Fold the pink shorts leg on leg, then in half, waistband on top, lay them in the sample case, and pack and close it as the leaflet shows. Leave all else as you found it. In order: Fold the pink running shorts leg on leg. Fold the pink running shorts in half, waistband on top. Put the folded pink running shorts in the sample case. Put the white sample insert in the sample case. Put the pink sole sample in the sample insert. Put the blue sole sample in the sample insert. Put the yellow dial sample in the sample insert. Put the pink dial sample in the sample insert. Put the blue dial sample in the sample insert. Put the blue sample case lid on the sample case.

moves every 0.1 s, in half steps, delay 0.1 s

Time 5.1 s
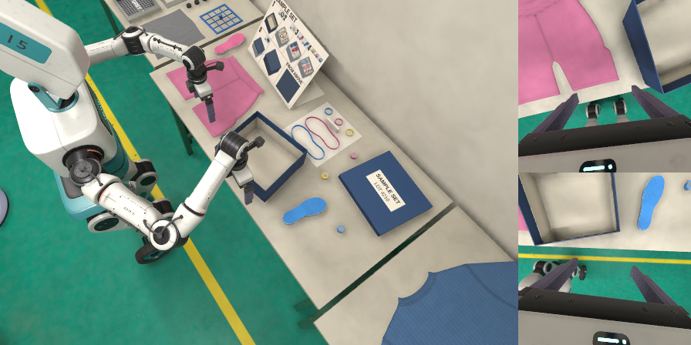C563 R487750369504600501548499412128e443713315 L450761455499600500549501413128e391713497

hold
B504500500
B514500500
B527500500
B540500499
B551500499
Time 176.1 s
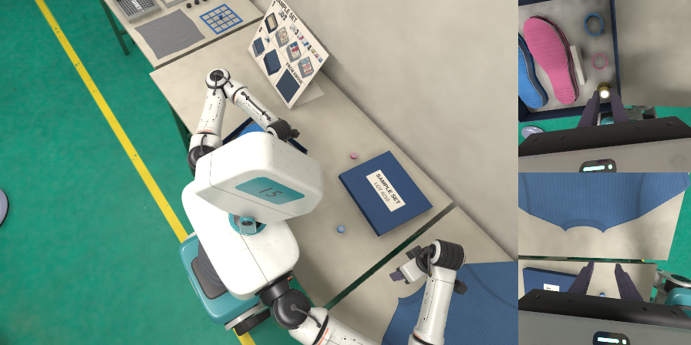C563 R616755295501600497412499452050e591716230 L512771384489599489573501431024e470716448

L498508501
L500508500
L500506500
L501506502
L501506502
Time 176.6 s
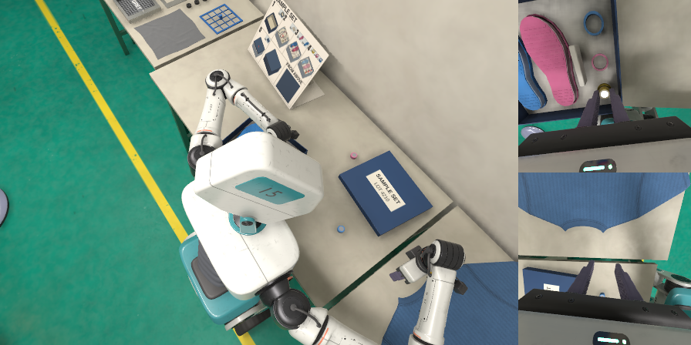C563 R616755295501600497412499452050e591716230 L512773384489599489573501431024e470717448

L500506500
L498506501
L498506501
L500500500
hold
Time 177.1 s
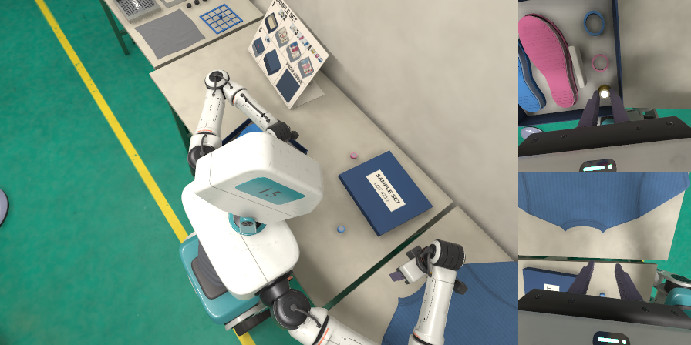C563 R616755295501600497412499452050e591716230 L512774384489599489573500432024e469717448

hold
hold
hold
hold
L500500500500500500514
L500500500500500500512
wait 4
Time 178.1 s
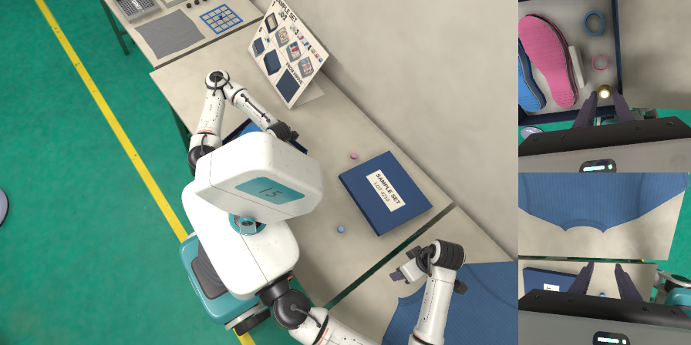C563 R616755295501600497412499452050e591716230 L512774384489599489573501431036e469717448

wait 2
L500490500
L500478500
L499468498
L502464499500500500505
L518462506502502499500
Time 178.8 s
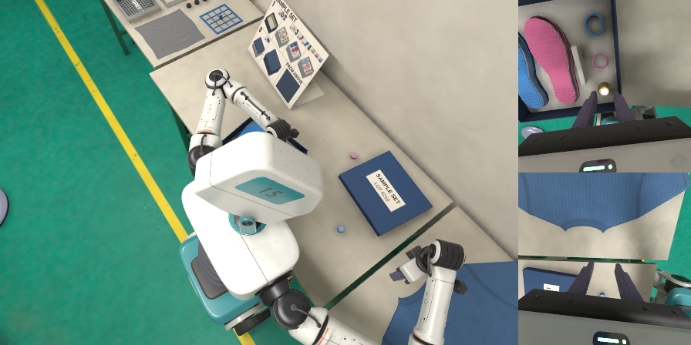C563 R616755295501600497412499452050e591716230 L512771384489599489573500431036e470715448

L535464515503502497504
L556474525505502496500
L569484529506504495505
L573496531506504495500
L574502528505504493500
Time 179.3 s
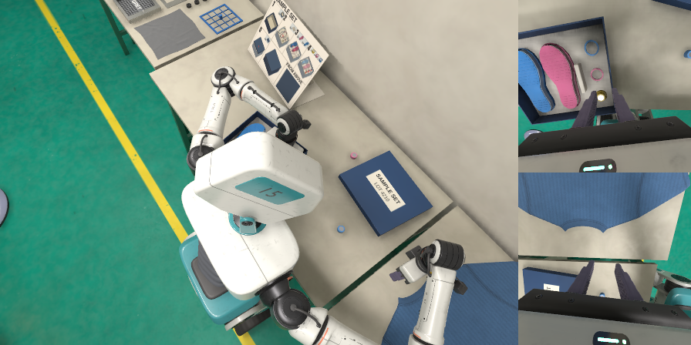C563 R616755295501600496412499452050e591716230 L523762389491599492571501430036e477712447

L577502528503504495500
L581500530503504495500
L583498530505504493500e541492485
Re500500500 L581498530505504493500e541490485
L579496531505504493505e539492484
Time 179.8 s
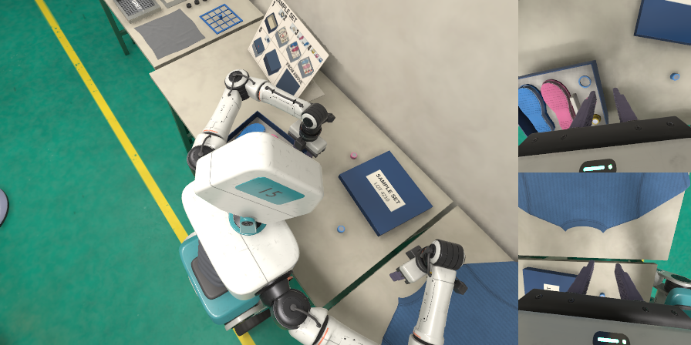C563 R616755295501600496412499452050e592716230 L542762396494600495569500428041e488712444

L575496532507504492503
L575498532507502492500
L576494531505502493500
L575502529505504493500
L575508529505504493500
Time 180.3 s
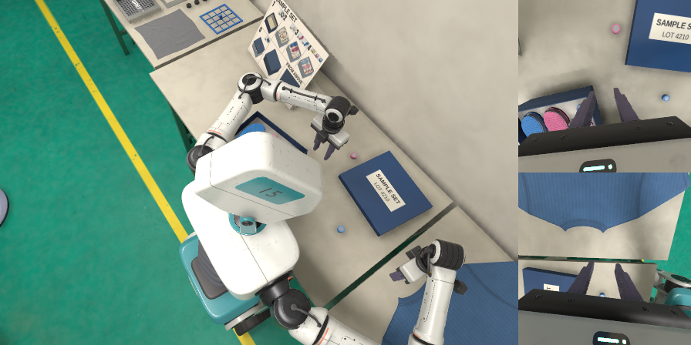C563 R616755295501600496412499452050e592716230 L563761405499600500567500426044e499710439

L578518530503502495500
L579526528503502495500
L578532527505502493500
L577538528506502495505e544504462
L571546528505504496500
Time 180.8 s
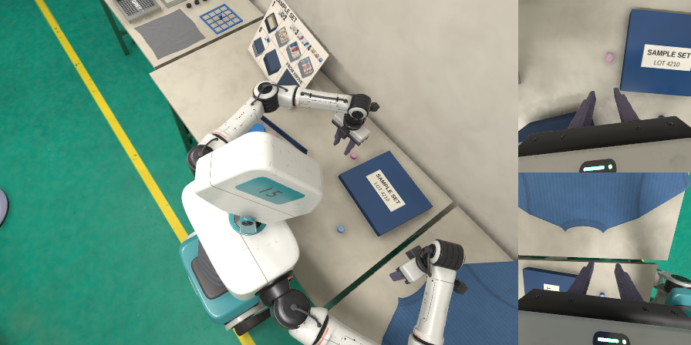C563 R616755295501600496412499452050e592716230 L586766413503600503565500424044e512712430

L566552524503504495500
L553552519503502495500
L541544513503502495500
L529540510502500496497
L520538509
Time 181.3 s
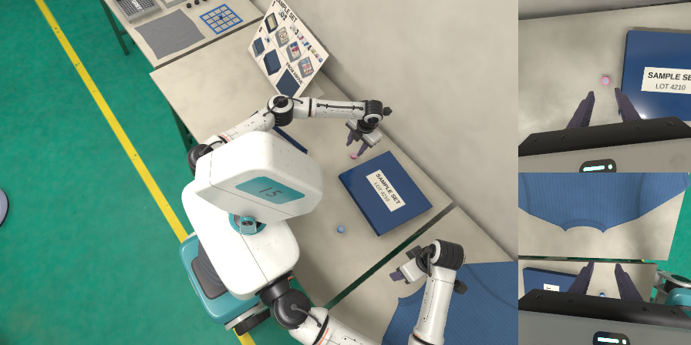C563 R616755295501600496412499452050e592716230 L601778419505600506562501422049e522716420

L511534507
L507526505502500499507
hold
hold
L500500500
